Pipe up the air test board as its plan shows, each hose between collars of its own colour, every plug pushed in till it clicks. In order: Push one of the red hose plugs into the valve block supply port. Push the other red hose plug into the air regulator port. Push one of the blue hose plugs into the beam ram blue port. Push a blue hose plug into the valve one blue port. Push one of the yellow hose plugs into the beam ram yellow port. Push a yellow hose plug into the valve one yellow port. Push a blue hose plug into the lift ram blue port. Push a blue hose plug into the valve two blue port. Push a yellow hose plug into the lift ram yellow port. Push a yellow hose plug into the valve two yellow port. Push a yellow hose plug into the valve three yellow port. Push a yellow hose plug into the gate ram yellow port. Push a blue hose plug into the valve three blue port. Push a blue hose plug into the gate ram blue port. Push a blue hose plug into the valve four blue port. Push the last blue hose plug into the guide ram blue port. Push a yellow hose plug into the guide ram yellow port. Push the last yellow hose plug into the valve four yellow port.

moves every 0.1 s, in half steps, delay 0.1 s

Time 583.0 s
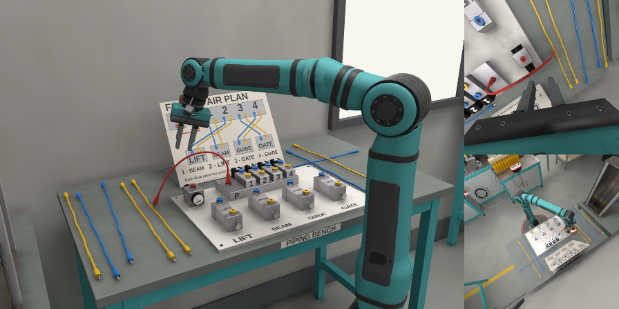C520 R459614565478597500407479470025

R452534480505416469500
R454536481500416466500
R456538480498416467500
R456540480493416466500
R453546479492416467500
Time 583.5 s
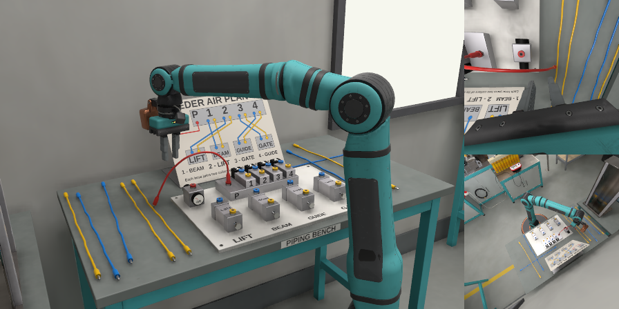C520 R449621561500600496435497424025

R448560477490422470500
R443574474490430474500
R453574477492452482500
R467562483
R484538490499488496500
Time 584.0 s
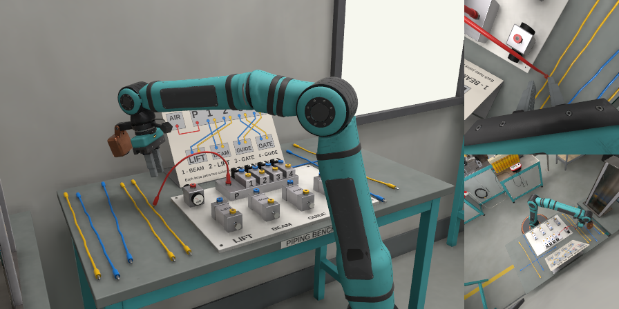C520 R440633557520598495475500403025

hold
hold
hold
hold
hold
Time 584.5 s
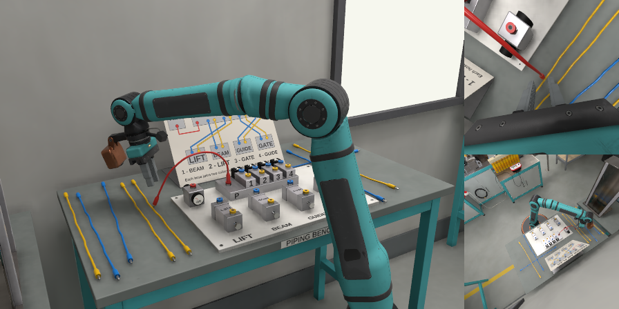C520 R438637557521598495478500403025

hold
hold
R504496501
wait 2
R504508499500502500500
R502524499500504500500
R502548499501508502500
R503566501501510504500
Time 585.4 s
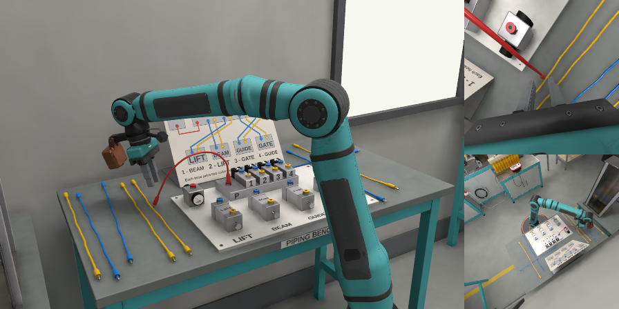C520 R438638557521598495477500403025

R503570501501510504500
R502564499
R502546499
R501530497
R504516499
